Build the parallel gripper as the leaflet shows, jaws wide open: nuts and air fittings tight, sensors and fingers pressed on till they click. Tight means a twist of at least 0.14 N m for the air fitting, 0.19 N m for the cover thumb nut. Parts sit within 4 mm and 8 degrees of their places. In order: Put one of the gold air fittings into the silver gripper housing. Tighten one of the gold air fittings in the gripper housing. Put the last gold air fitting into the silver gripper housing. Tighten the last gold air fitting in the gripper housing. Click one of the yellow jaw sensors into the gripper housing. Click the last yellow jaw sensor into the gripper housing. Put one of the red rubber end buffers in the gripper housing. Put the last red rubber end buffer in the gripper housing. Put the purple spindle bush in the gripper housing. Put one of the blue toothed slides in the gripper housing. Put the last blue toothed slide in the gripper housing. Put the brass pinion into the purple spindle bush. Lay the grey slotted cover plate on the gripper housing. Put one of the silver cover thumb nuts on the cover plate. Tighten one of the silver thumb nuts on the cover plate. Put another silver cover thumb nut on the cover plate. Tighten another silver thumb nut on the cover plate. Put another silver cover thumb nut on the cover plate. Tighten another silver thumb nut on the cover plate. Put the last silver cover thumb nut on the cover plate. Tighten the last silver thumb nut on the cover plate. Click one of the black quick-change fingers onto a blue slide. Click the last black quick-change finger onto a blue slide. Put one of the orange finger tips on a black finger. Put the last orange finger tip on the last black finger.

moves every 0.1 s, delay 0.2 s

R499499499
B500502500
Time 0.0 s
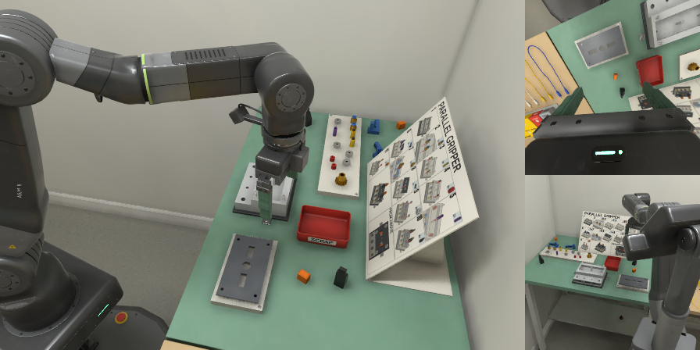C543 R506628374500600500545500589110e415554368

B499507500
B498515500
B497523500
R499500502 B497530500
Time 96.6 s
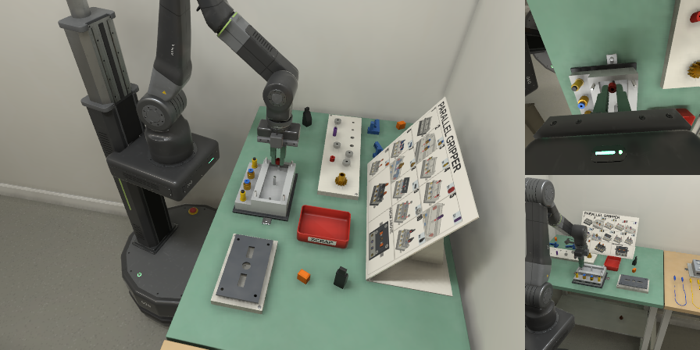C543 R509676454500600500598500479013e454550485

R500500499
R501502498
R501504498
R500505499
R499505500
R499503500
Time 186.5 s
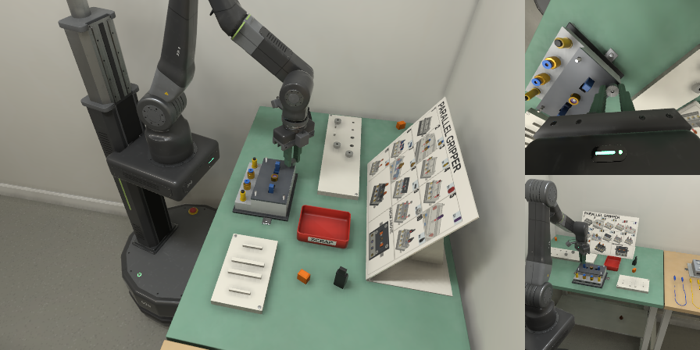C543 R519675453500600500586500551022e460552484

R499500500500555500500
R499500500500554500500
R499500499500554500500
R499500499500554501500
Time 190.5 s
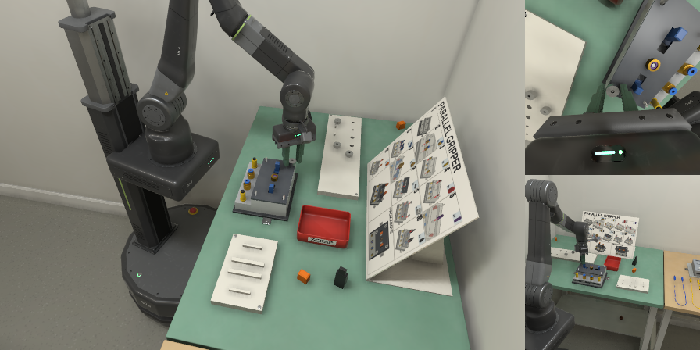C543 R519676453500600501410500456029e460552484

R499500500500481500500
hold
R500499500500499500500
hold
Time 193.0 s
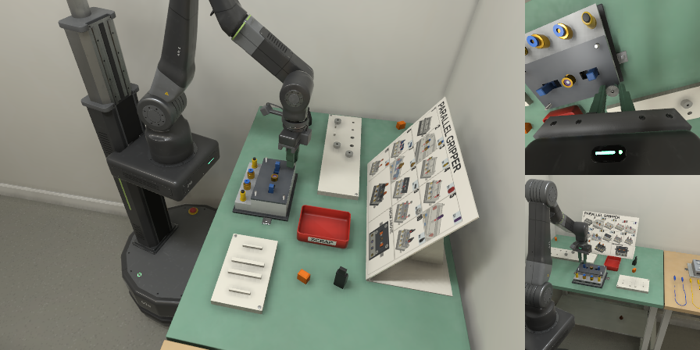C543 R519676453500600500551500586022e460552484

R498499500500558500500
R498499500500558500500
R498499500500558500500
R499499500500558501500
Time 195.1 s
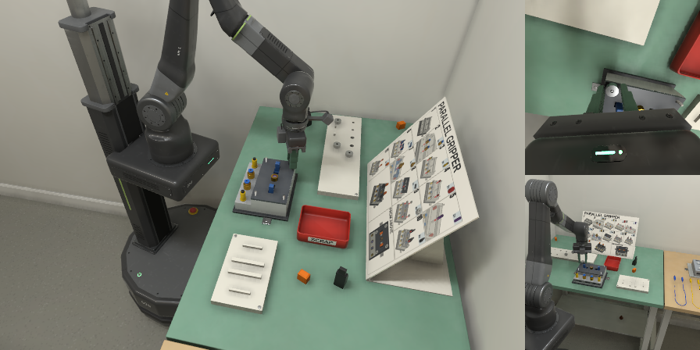C543 R519676453500600500517500401029e461552484

R499499500500443500500
R500500500500443500500
R500500500500442500500
R499500500500442500500
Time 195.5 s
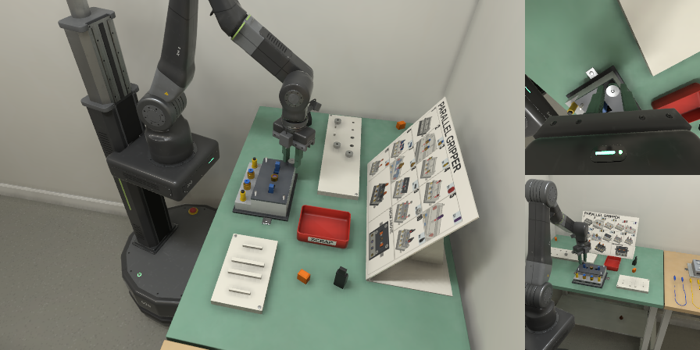C543 R519676453500600500583500445029e460552484

R499499500500443500500
R499499500501443500500
R499499500501443500500
R499500500500443499500
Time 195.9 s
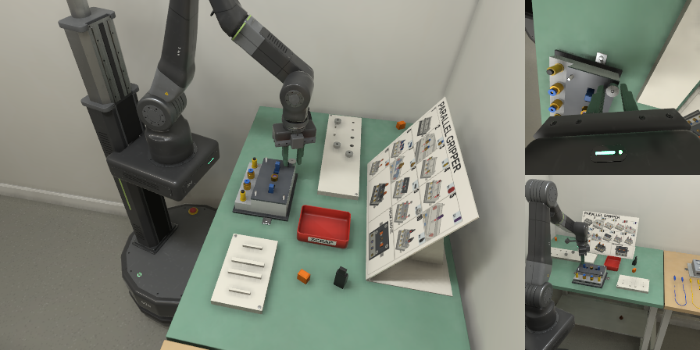C543 R519676453500600500596500528029e461552484

R499500501500442499500
R499499501500442500500
R499499500500443500500
R499499499500443499500
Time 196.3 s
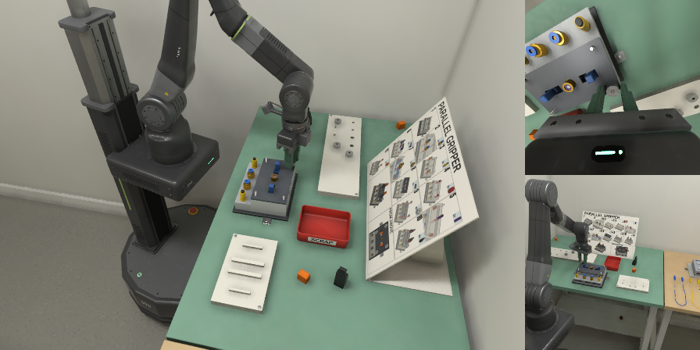C543 R519676453500600501541499591029e460552484

R499499500500442499500
R499499500500442500500
R499500500499443500500
R500500500500443499500
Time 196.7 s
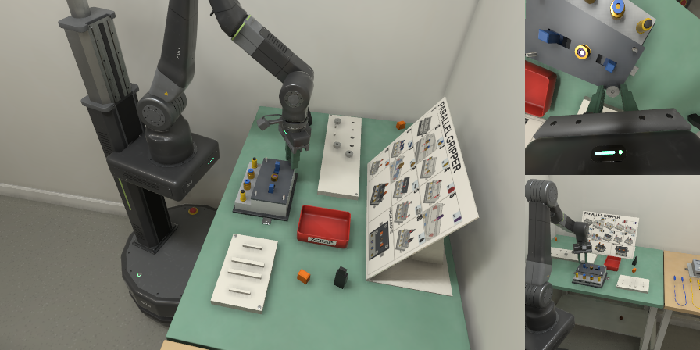C543 R519676453500600501457499590029e460552484

R500499501500442499500
R499499500500442500500
R499500501500445500500
R499500500500454499500
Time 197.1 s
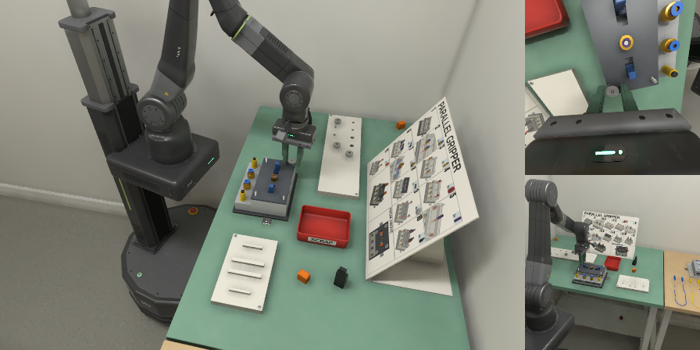C543 R519676453500600501403500526029e460552484

R499500500500465499471
R499499500500481500500
R499499500500494500500
hold
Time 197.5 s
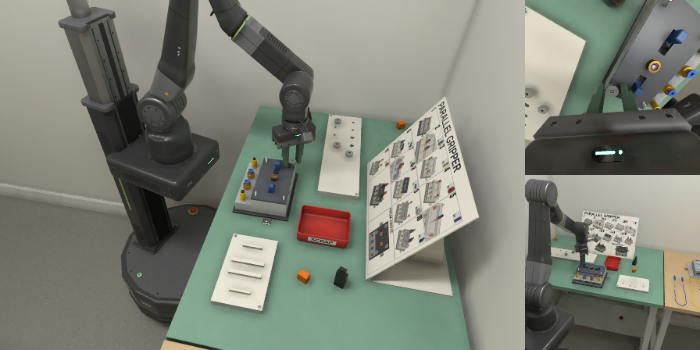C543 R519676453500600501409500458029e460552484

hold
hold
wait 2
R499500500500513500500
R499500500500528500500
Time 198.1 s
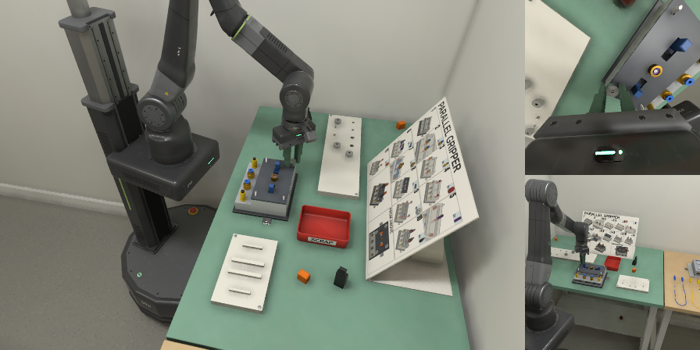C543 R519676453500600501412500453022e460552484

R499500500500542500500
R499500500500552501500
R499500500500556501500
R499500500500557501500
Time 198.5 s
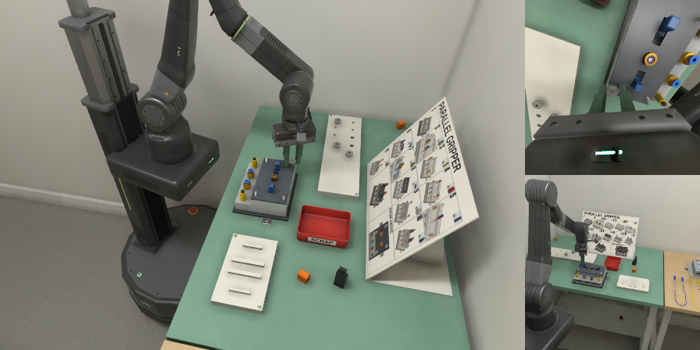C543 R519676453500600501401500489022e460552484

R499500500500558501500
R499500500500558501500
R499500500500558501500
R499500500501557501500
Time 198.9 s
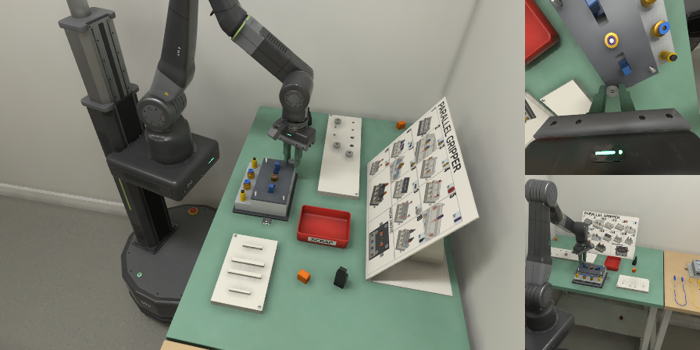C543 R519676453500600500427500568022e460552484

R499500500501557500500
R499500500500558500500
R499500500500558500500
R499500500500558500500
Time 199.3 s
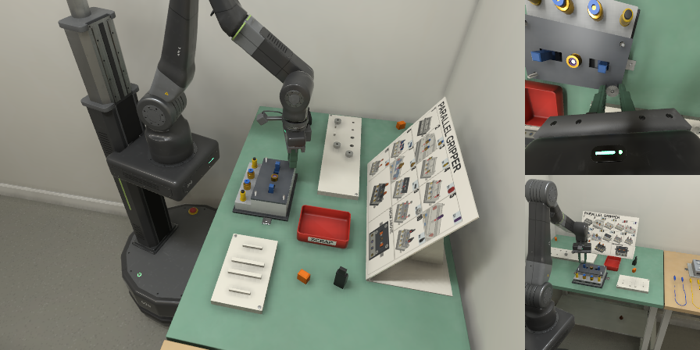C543 R519676453500600500504500600022e460552484

R499500500500557500500
R499500500501557500500
R499500500501558500500
R499500500500558501500
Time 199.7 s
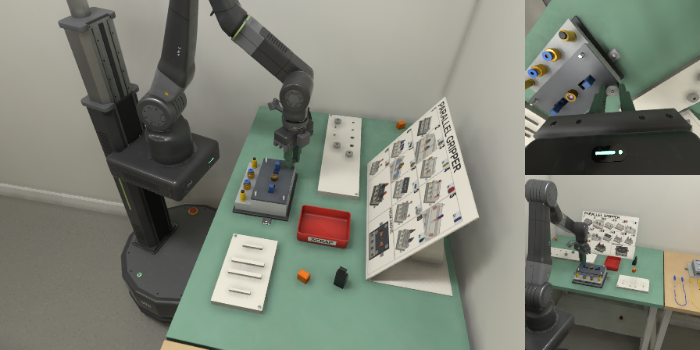C543 R519676453500600500579500562022e460552484

R498500500500557501500
R498500500500557500500
R498500500500558500500
R499500500500558501500
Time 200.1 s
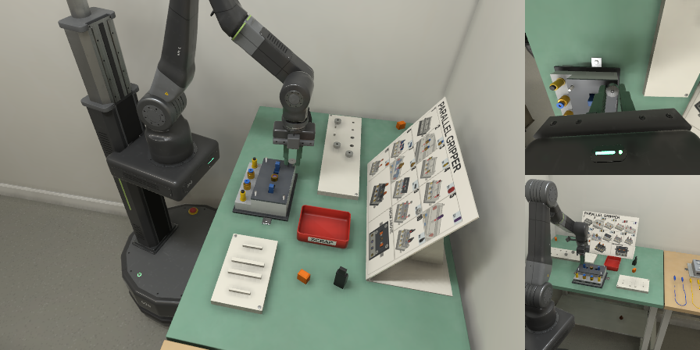C543 R519676453500600500598500480022e461552484

R499500500500557501500
R499500500500555500500
R499500500500547500500
R499500500500535500514
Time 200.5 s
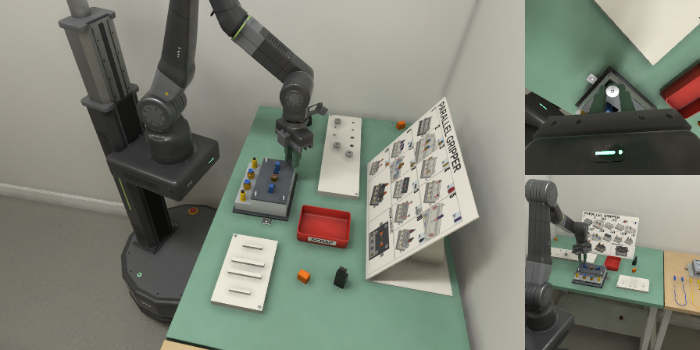C543 R519676453500600500548500412022e461552484

R499500500500519500506
R499500500500507500500
hold
hold
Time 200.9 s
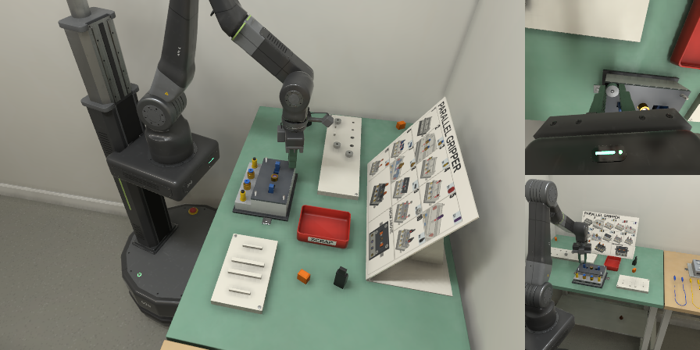C543 R519676453500600500497500400022e461552484

hold
R499499500500497500500
R499499500500486500500
R500499500500473500500
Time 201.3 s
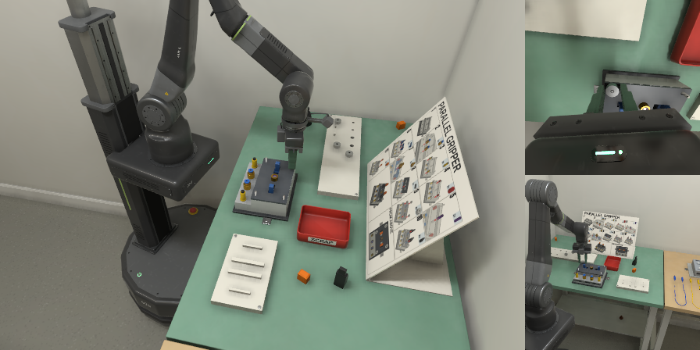C543 R519676453500600500496500400028e461552484

R500500500500459500500
R499500500500448500500
R499500501501444500500
R499499501501443499500
